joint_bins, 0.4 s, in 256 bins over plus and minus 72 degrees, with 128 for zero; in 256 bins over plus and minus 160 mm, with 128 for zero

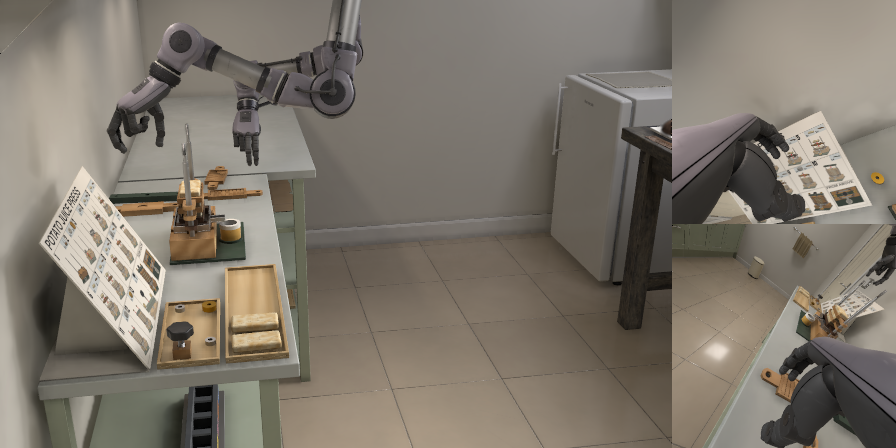R joints -5 16 86 53 -84 -97, 322 -274 93, 0 0 -100, -1 100 0, 66, tips 15 6 124, 24 87 126, 5 87 126, -11 40 66, -27 37 59. L joints 3 19 112 3 -81 27, 486 391 330, 0 0 -100, -93 -38 0, 59, tips 15 -10 124, 24 -84 125, 5 -84 125, -11 -40 66, -27 -38 59. Torso joints 710. Base. Camera 105 1917 757, -1 -93 -37, -100 2 -2

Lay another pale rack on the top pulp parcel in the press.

128 128 128 128 128 128 176 128 128 128 128 128 128 128 128 128 128 128 128 128 128 128 128 128 128 128 128 128 158 128 128 128 128 128 128 128 128 128 128 128 128 128 128 128 128 168 165 140
